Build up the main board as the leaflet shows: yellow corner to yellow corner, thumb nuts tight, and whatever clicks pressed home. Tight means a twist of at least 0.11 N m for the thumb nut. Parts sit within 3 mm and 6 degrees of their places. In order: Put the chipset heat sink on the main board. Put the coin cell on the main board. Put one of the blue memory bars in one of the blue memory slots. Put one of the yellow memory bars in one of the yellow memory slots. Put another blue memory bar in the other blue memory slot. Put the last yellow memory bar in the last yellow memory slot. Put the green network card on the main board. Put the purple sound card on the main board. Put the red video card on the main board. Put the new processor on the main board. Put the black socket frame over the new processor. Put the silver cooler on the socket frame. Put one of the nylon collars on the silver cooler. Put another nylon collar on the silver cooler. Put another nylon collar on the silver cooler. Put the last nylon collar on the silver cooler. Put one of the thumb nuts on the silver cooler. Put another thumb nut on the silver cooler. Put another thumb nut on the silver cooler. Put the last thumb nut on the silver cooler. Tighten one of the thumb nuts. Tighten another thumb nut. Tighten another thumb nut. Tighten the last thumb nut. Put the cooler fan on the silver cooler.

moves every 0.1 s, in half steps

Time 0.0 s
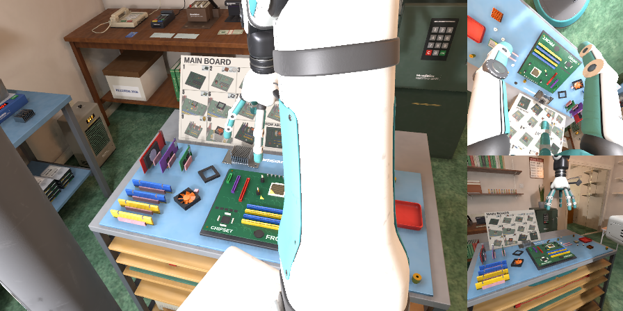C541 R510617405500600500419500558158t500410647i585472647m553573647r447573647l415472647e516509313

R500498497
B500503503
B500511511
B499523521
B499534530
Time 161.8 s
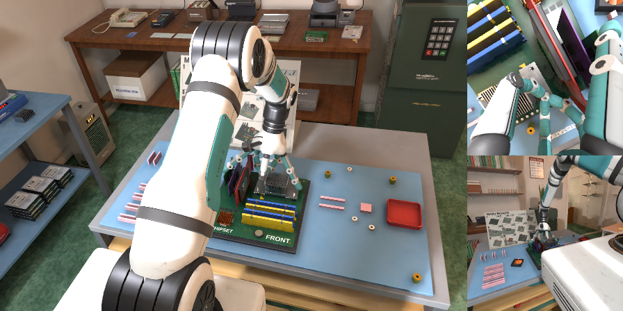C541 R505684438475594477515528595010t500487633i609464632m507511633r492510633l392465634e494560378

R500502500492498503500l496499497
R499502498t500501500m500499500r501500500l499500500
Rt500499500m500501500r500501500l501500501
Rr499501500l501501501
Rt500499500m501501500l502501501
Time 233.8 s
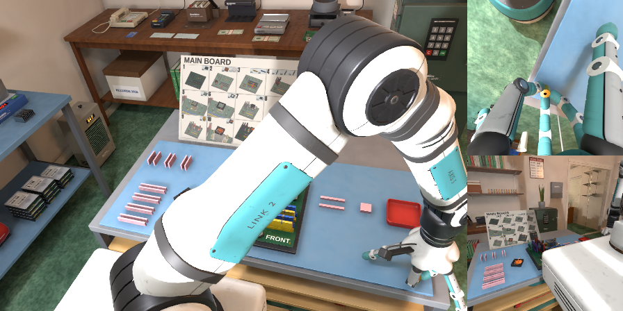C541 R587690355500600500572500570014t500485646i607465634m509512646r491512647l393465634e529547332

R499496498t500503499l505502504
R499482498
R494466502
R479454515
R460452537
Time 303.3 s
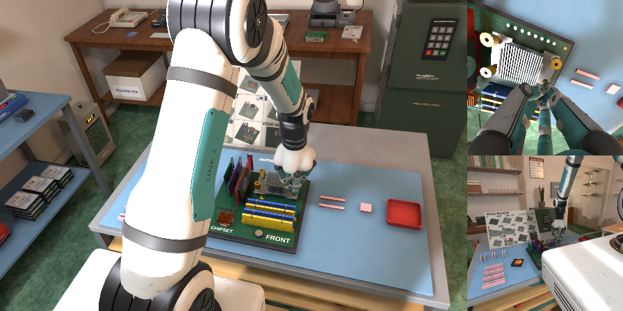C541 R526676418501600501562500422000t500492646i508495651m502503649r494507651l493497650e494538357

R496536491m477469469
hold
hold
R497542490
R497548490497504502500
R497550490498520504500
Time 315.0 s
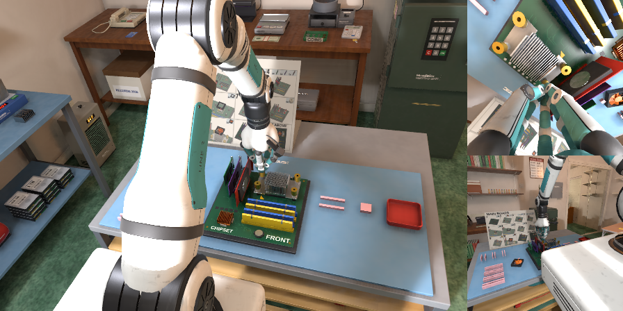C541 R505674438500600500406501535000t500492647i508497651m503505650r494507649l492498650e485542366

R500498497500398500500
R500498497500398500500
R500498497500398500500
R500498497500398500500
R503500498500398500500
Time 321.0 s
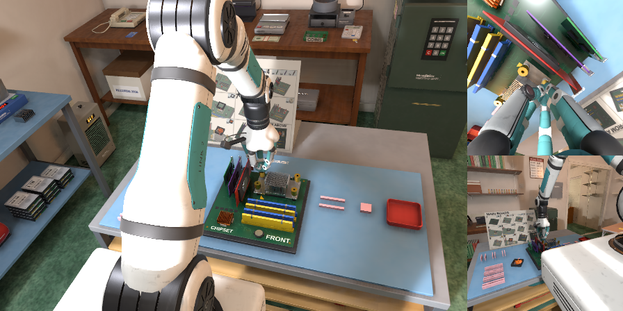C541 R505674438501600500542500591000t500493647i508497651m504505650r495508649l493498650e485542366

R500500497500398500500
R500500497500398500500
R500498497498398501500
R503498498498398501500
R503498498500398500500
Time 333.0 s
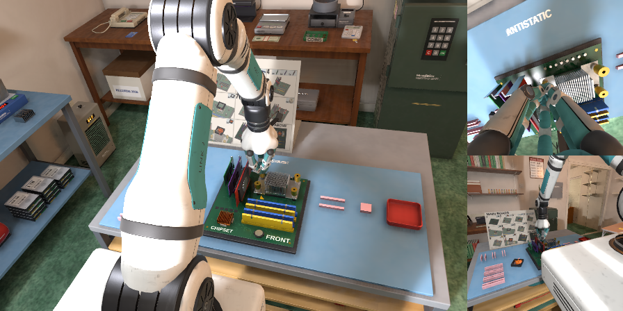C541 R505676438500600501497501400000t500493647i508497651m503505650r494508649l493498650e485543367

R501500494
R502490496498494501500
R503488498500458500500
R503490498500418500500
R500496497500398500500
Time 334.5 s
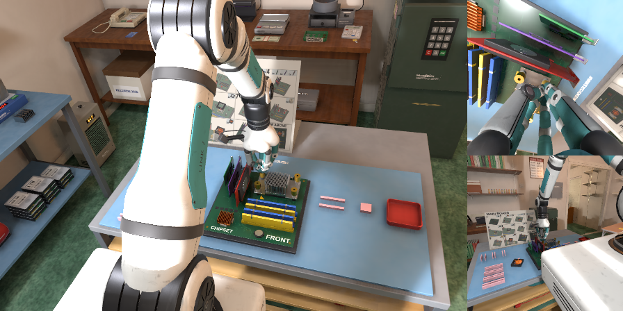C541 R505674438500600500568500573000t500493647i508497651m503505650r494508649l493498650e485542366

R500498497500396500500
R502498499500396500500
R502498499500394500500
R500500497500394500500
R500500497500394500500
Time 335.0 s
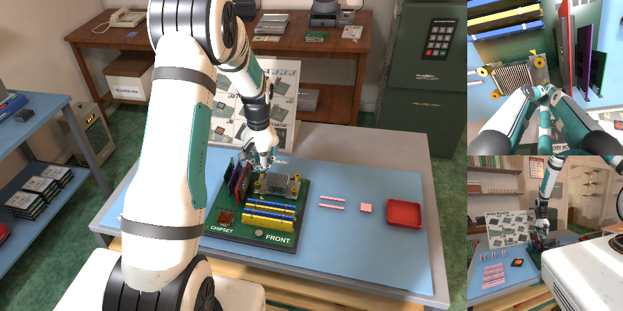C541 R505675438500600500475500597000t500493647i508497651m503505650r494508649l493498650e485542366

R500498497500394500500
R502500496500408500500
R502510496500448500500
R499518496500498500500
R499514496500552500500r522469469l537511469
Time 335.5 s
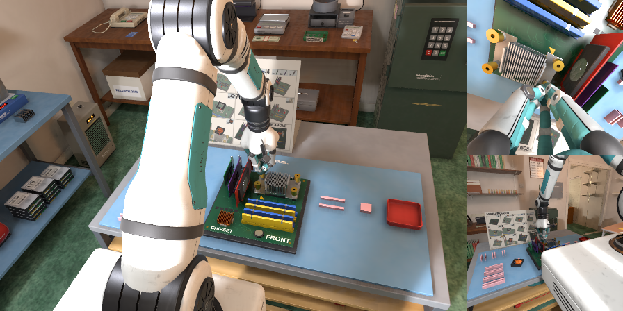C541 R505675438501600501436500577000t500493647i508496651m503505650r494508649l493498650e485543366

R499516496498590501500t500524483i463513471m477469472r521471472l535511472
R499516496498604501500t500523485i464513473m478469473r520472474l533510474
R499516496498608501500t500520487i468511477m480473478r518475478l530509478
R499516496501608502500t500521486i466512476m480472477r519474477l531509477
R499516496501608502500t500522485i465512474m479471475r519473475l532509476
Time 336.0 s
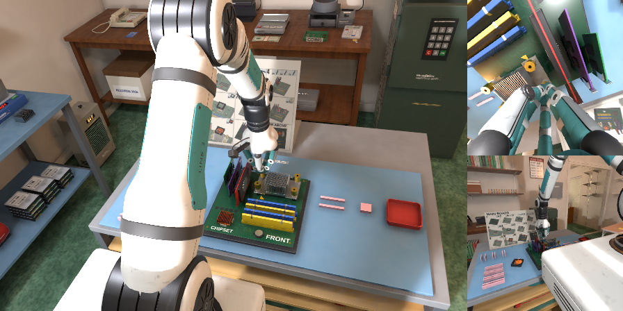C541 R505676438501600501527499596000t500493647i508496651m504505650r495508649l493499649e485543367

R499516496500608503500t500523484i464513472m478470474r520472474l533510474
R500516497500608503500i463513471m477469473r520471473l534510473
R500516497500608500500t500524483i462513470m477468472r521470472l535510472
R500516497500608500500t500525482i461514469m476467470r521470470l536510471
R500516497501608502500i460514467m475466468r522469469l537511469
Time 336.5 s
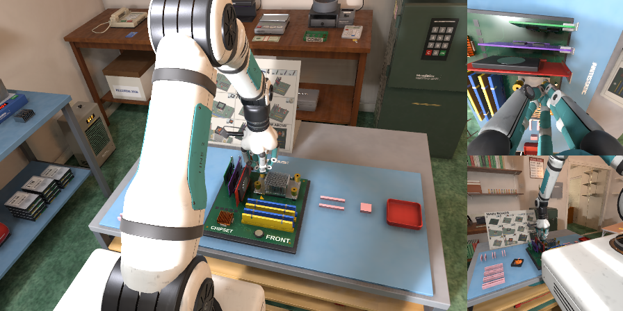C541 R505676438501600500596500529000t500493647i508496651m504505650r495508649l493499649e485543367

R500516497501608502500t500526481i459514466r522468468l537511468
R500516497500608500500
R500516497500608500500
R500516497500608500500
R502516496502608499500m475465467
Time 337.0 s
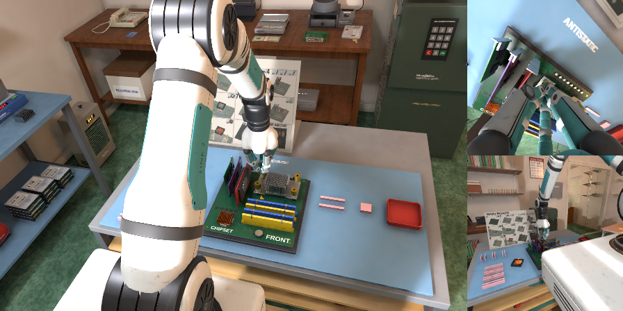C541 R505676438500600500576500435000t500493647i508497651m504505650r495508649l493499649e485543367

R501516494502608499500
R501516494500608500500
R502516496500608500500
R502516496500588500500
R502516496500546500500r522468468
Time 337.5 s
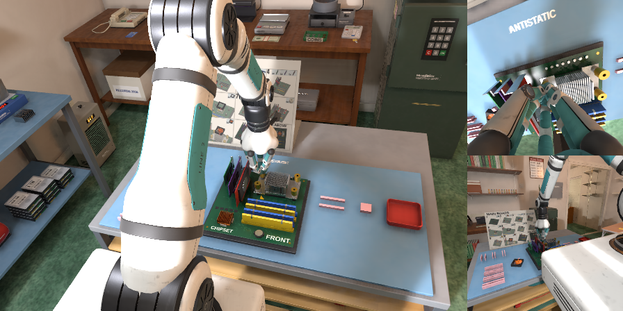C541 R505676438500600501499501400000t500493647i508496651m504505650r495508649l493499649e485543367

R502516496497516500500l537510469
hold
hold
R502502496
R502490496500494500500
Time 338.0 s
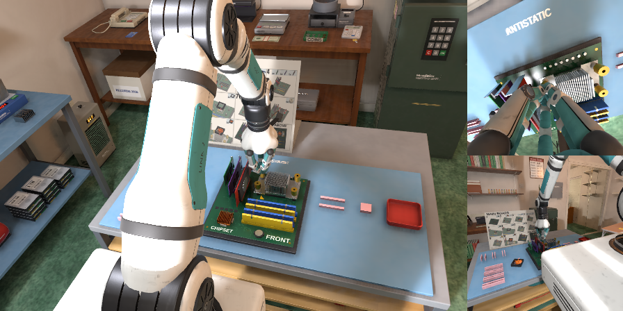C541 R505675438500600500497500400000t500493647i508496651m504505650r495508649l493499650e485543367

R502488499500458500500m475466468
R500490497500418500500m476467469
R500494497500400500500t500520485i467512475m480472476r518474475l531509475
R500496497500396500500t500506494i486505490m491488489r508488489l511503491
R502496499500396500500t500494499i502500494m503504495r499501496l497498496
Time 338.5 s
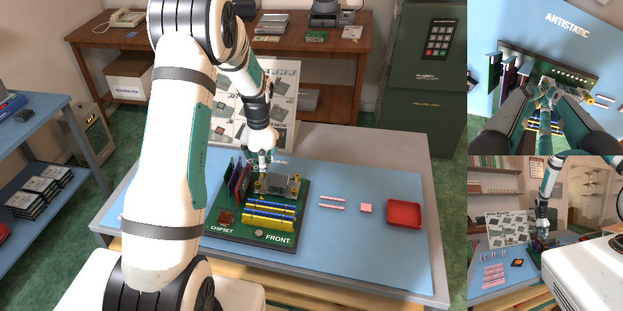C541 R505674438500600500570499429001t500492646i509496651m504505650r494509648l492498649e485542366

R502498499500396500500t500492500i506499496m505507498r497504498l493497498
R502498499501416502500t500504500i496503499m498498500r504495501l504501501
R500500497501458502500t500503501i491504501m496495502r503495500l507502502
Rt500505500i492503500l508502500
Rt500506499i491503498r505493499l508502498
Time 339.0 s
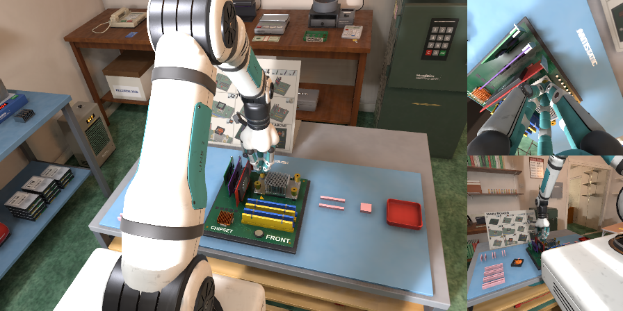C541 R505674438500600500595500470005t500490648i510496652m506508652r493509649l490497651e485542366

R500500497500500500500t500508496i485505492m491488492r508488494l515505492
R500504497t500516490i472509483m483476483r517477485l528509483
R500510497t500524483i460513471m476466472r525466472l541513471
R500512497t500526481i458514467m474463467r526463468l542514467
R502514496r526463467
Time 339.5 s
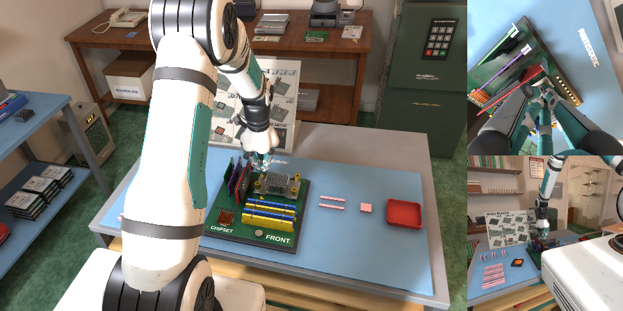C541 R505676438500600500595500470001t500492647i506498650m505507651r495508651l494498650e485543367

R501518494l541512468
R500524493l540513468
R500530493
R499532491l540513468
Rm475464467
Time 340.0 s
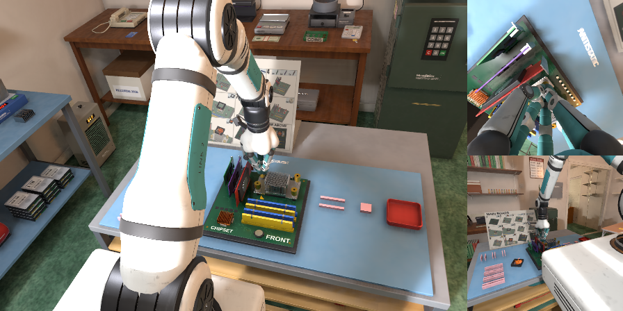C541 R505676438501600501595499470000t500492647i506498650m503507651r497507651l494498650e485543367

hold
R500532493
hold
R499536491
R500544490
R499550488497510502500
R499550488497530502500
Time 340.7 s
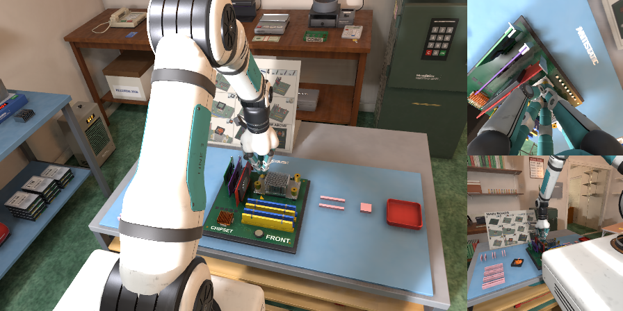C541 R505676438501600502593499464000t500491647i506497650m504506651r497506651l494498650e485543367

R499550491497544502500
R499550491497548502500
R499550491498548504500
R497550490498550504500
R497550490498550504500
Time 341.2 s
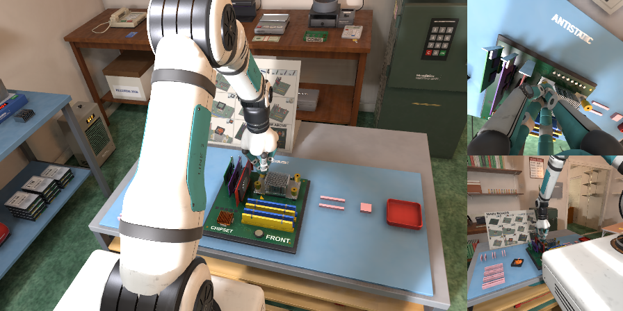C541 R505676438502600502568500427000t500491647i506497650m505505651r498507650l495498650e485543367

R497552490497550502500l540513468
R497552490497550502500i459515467l540513468
R497552490498550504500i459515467
R499550491498546504500
R500550493498532504500
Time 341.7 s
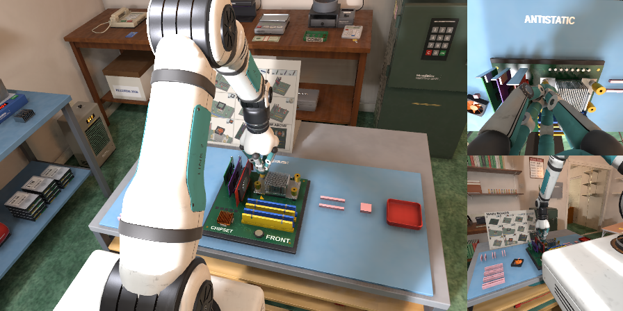C541 R505676438501600501532501405001t500491647i506498650m509504651r502506649l495500649e485544367

R499550491497520502500
R500550493497518502500m470466466
R501550492497518502500i460514468
R501550492498516504500l539510469
R501550492498522504500l539510469
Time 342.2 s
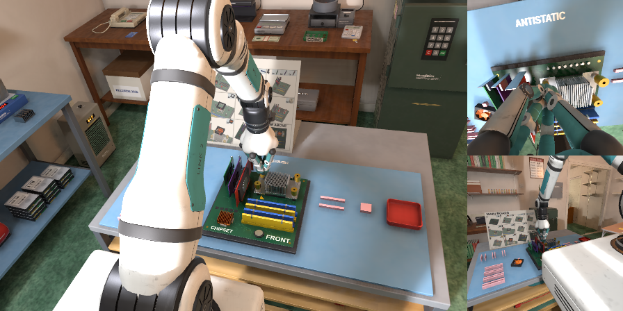C541 R505676438501600501516501401001t500493647i505497650m510504651r503507649l496501649e485544367

R501550492497536502500
R500548490497536502500
R502548489497522502500
Rm470468467
hold
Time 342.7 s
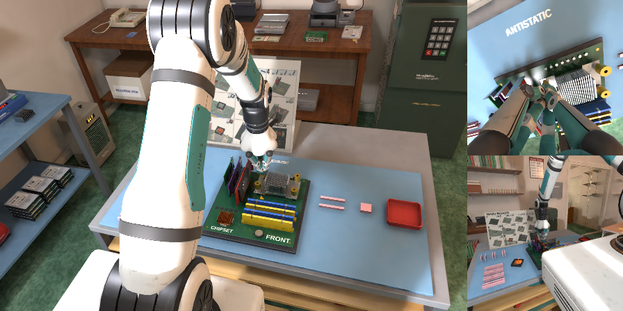C541 R504677438502600501496502400001t500494646i506497650m509502650r505508649l496503648e485544367

R502548489497500502500l539507470
hold
hold
R503516493
R503488498495494504500
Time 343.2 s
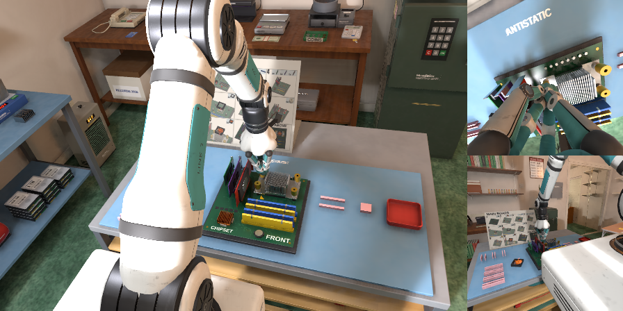C541 R504676438501600500497501400004t500492647i507496651m512501651r506509649l496503648e485543367

R504482499497466502500l538507470
R505484496501436502500m469470469r516463470l536507471
R501494494501424502500t500518488i469513478m473476478r509469479l523503483
R500496497500422500500t500504496i489506491m485493490r496485492l500496498
R502498499500422500500t500494499i503502494m498508497r484498498l485492502
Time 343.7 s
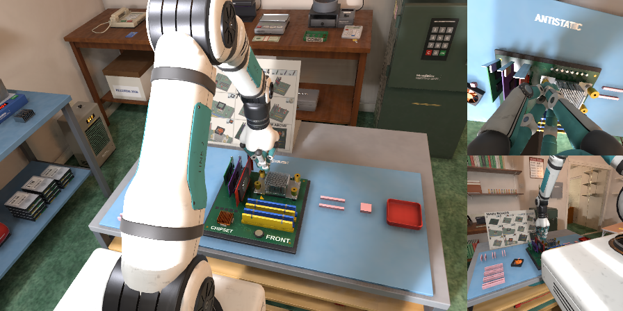C541 R505674438500600500555500416011t500490647i508494651m514502651r509513648l502504646e485542366

R502500499500426500500t500502499i501503498m493505499r486493500l489493504
R502500496500454500500t500505500i495504498m487499498r492490501l497496503
R500500497500484500500t500505500
R500504497t500507499i492503499
R500510497t500507497i488504495m490489494r505488495l511502496
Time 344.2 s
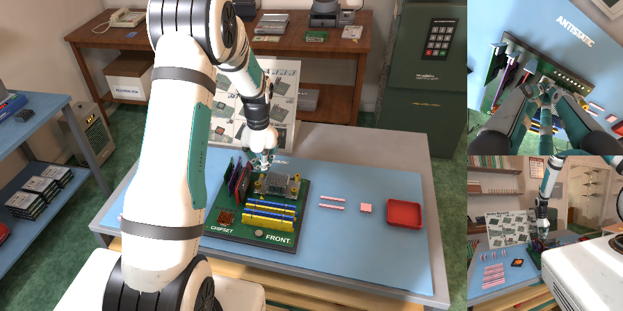C541 R505675438500600500576500435006t500489649i509497652m508509652r496510652l492499651e485542366

R500512497t500515492i476508487m483479486r513478487l522506488
R502512496t500523484i464512475m475468474r521467475l535510476
R501516494t500528480i458514467m471462466r525462467l541512468
R500522493t500527480i458514467m471463466r524462467
R500528493
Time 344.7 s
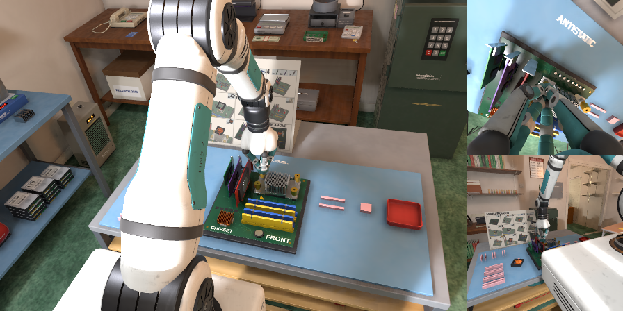C541 R505676438501600501576500435002t500491648i507497651m508506652r499508651l496500649e485543367

R499532491m470464466
R500534493
R500534493
Rl537511470
Rl537511470
Rl537511470
R500542493l537511470
R500548490497502502500l537511470
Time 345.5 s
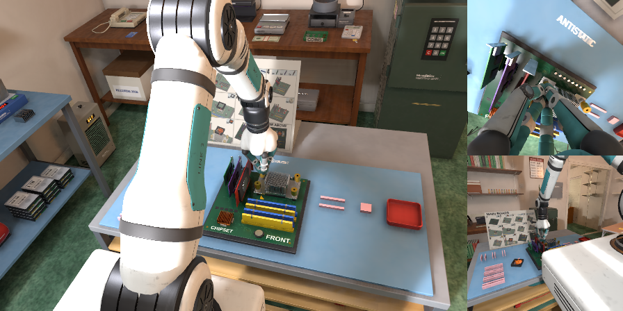C541 R505676438501600502576500435003t500491648i507497651m509506652r500508650l497500649e485543367

R500550490497520502500l537511470
R500550490496538501500l537511470
R501550492496546501500
R501550492497548502500m470465466l537510470
R501550492497550502500l537510470
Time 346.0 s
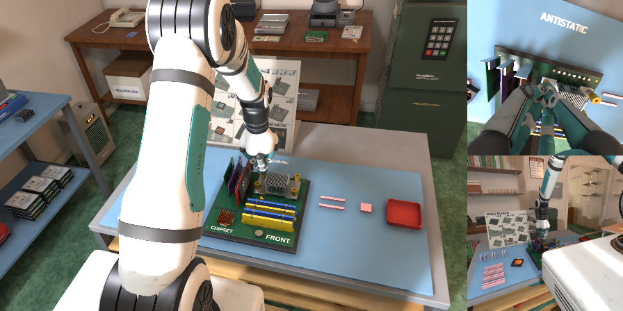C541 R504676438501600502552502414003t500491648i507495651m509504651r502509650l497501648e485543367

R501550492494548502500i458516466
R501550492494536502500
R503550490496524501500l537508470
R502550489496518501500l536508471
R502548489495516504500
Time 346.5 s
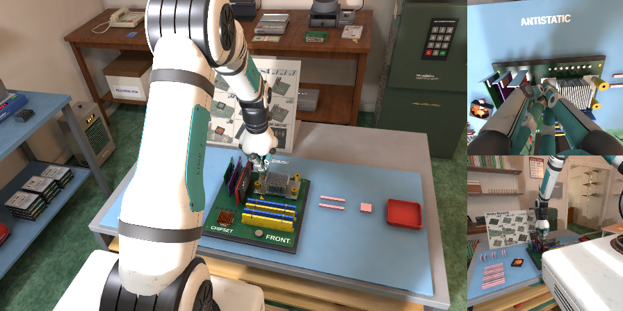C541 R504676438502600502524502403004t500491648i507495651m510503651r505510649l499502647e485543367

R503548490495516504500
R503548490495518504500
R502548489495530504500i459517467m468468467r516461469l534508472
R502548489495538504500l534508472
R503548488494528502500l534508472
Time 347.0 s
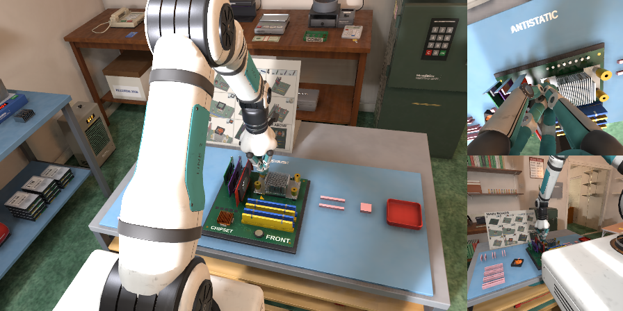C541 R504676438502600503501503400006t500490648i507494651m512502651r506510649l501502646e485543367

R503548488
R503548488494502505500
hold
Rl531507474
R503542488l531507474
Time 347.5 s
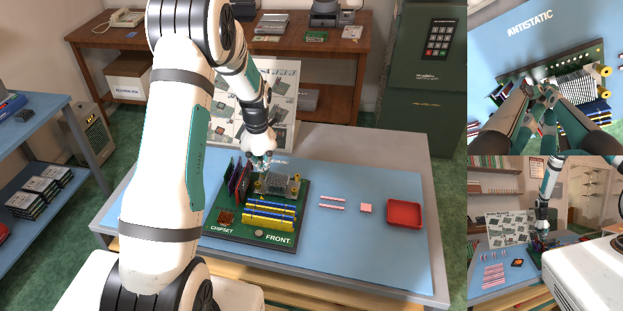C541 R504676438502600503497503400008t500491648i506494651m513501651r508511648l503503646e485543367

R504516492l531507474
R506490495494496502500
R506484498496468501500
R502488499498438501500t500526481i461516469m467470469r513462470l529507475
R498494497498424501500t500519486i468514477m472476476r508468479l519504485
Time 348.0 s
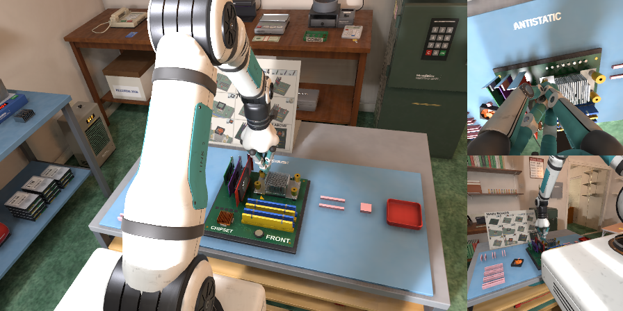C541 R505674438501600500521500402009t500491648i507494651m514501651r509511648l504503645e485542366

R500496497500422500500t500505495i488507490m484493490r496485492l499497499
R503498498501422502500t500495499i507501497m495507496r484500499l484493503
R503500498501426502500t500503499i502503499m493506499r486497502l488494504
R503500498500454500500t500506500i494505499m487500499r492491502l497497503
R500500497500484500500t500506500r499491501
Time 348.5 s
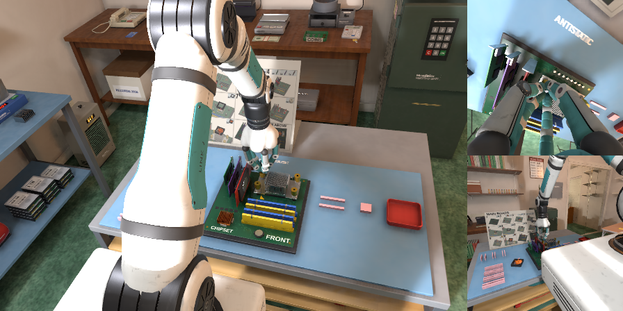C541 R505674438500600500575500434009t500488648i512495651m510509651r496511650l492499649e485542366

R500504497t500508499
R500508497t500510494i482507491m487486491r509483492l515503493
R500510497t500519488i471510483m480475482r517473482l527507484
R500512497t500521486i467511479m478472479r519470479l530508480
R502516496t500528480i458515467m472463466r525461466l540512468
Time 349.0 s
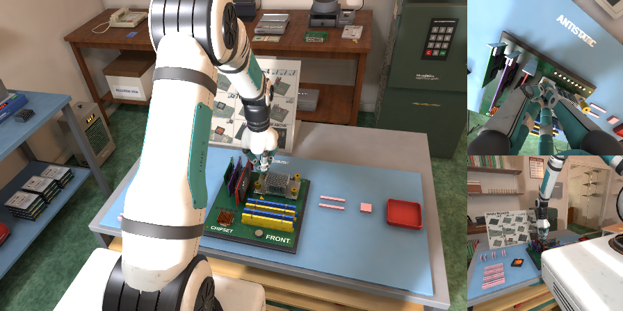C541 R505676438500600500576500435003t500490648i507496651m507506651r497509651l495499650e485543367

R501522494t500528480i457515466m472464466r525461466l540512468
R500526493
R500530493m472465466
R500530493i458515466
hold
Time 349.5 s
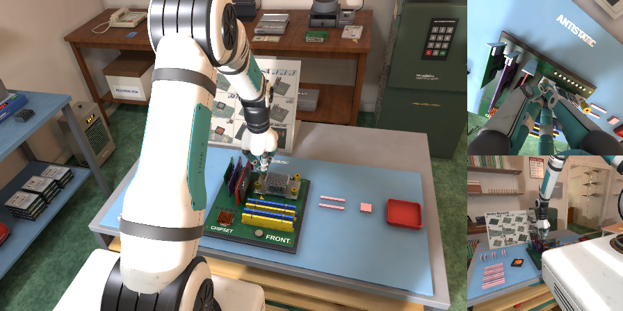C541 R505676438501600501576500435001t500490648i507496651m507503650r499508650l496499649e485543367

hold
R500540493
R499550491496502501500
R499552491496518501500
R500552493497538502500
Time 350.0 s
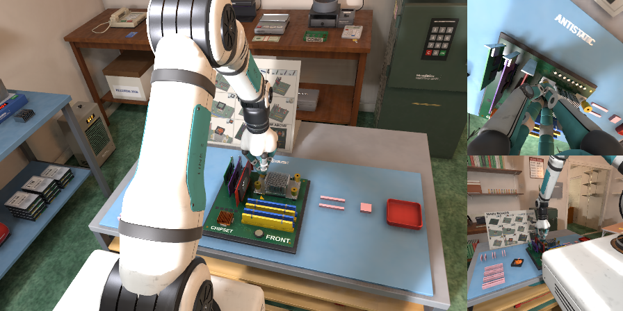C541 R505676438501600502572500431001t500490648i506496651m507503650r499508650l496499649e485543367

R500552493497546502500
R501552492495548504500
R501552492495548504500
R500552490495548504500
R502552489497550502500
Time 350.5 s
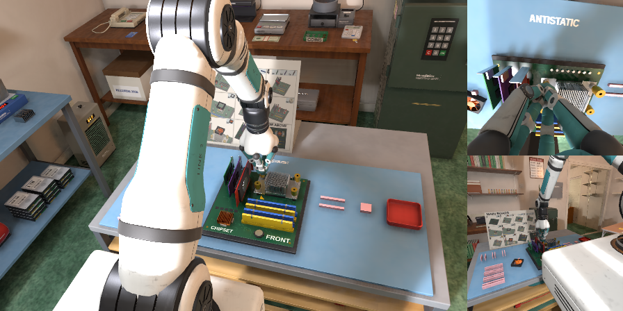C541 R504676438501600502536502407002t500490648i506495651m509502650r502509650l496501649e485543367

R503552490495550504500
R503552490495548504500r519462468
R503552490495546504500l539509468
R502552489494530502500
Rl540507469
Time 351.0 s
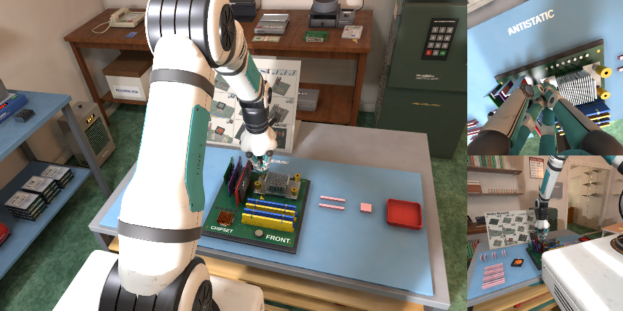C541 R504676438502600502498502400004t500490648i506494651m511500650r505508649l496503649e485543367

hold
R505552489495502504500
R505546489
R507518493
R508490497495496504500
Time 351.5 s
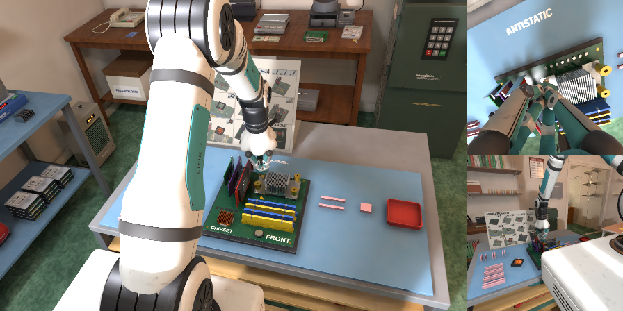C541 R504676438501600501497501400004t500490648i507494651m512500650r505508649l496503649e485543367

R509484499497468502500
R508486497498438501500i460516469m469471470r517464470l537507470
R501494494498424501500t500520486i470513479m473477477r510471479l526505481
R499496498500420500500t500506494i488507490m485494490r498489493l505499494
R500498500501420502500t500496498i507501497m495508496r489505499l488493500
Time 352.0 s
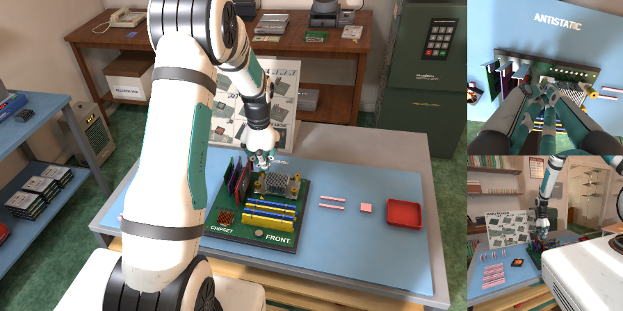C541 R505674438501600500555500417009t500489647i508494651m515502651r507510648l498502647e485542366

R502498499501426502500t500504499i502503499m493506500r490498501l493495503
R502500496500456500500i495504499m486499499r493493502l500498502
R500500497500486500500
R500504497500498500500t500506498r501492499l507501499
R500508497t500510494i483506491m487485491r508485492l516504492
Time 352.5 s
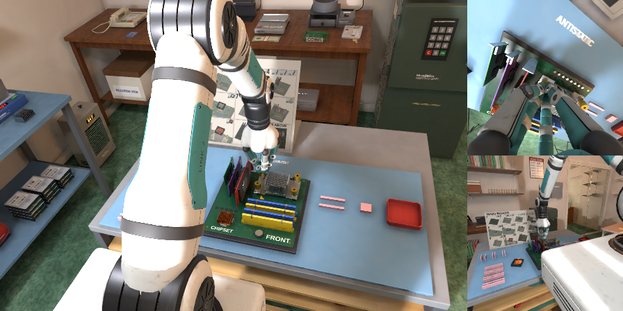C541 R505675438500600500576500435006t500489649i509496652m509509652r496509651l491498651e485542366

R500510497t500519488i471510482m479474481r516474482l529508482
R501512494t500526482i460514470m472465469r523464470l540512470
R501516494t500527481i458514467m470463466r523463467l540512468
R500522493l539511469
R499528491t500525482i461513470m470466468r520464470l536510472
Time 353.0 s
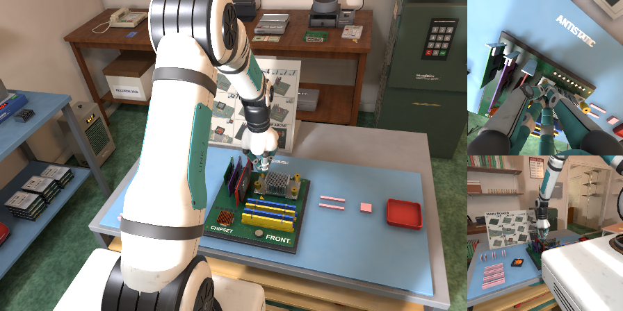C541 R505676438501600501576500435003t500492647i507497651m510504651r501509650l497501649e485543367

R499532491t500523484i463512472m471470471r518465472l534509474
R499534491t500524483i462513471m470469470r518464471l535509473
Rt500525482i461514469m469468468r519463470l536509472
Ri460514468m468467467r519462469l537510471
Rt500526481i459514467m468466466r519462468l537510470
hold
R499542491
R497548490496502501500
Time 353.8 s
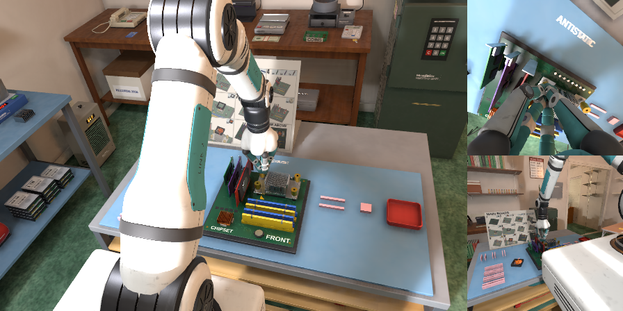C541 R505676438501600502576501435004t500492647i507497651m511505652r502509650l497501648e485543367

R497550490496518501500
R499550491497538502500
R500550490497546502500
R500548490494548502500l536508471
R500548490494548502500l536508471
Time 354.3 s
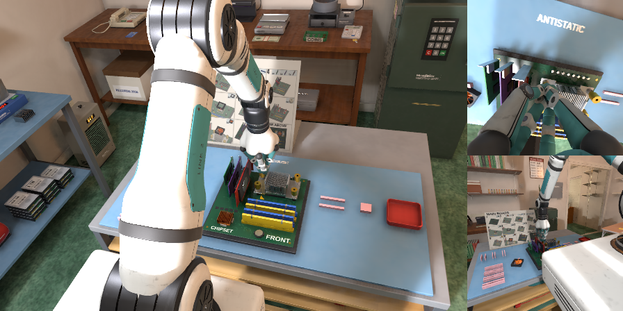C541 R505676438501600502548502412005t500492647i506496651m511503651r505510649l499503647e485543367

R499548488494548502500
R501548487494548502500
R501548487495548504500
R501548487495548504500
R502548486492546503500l531506474
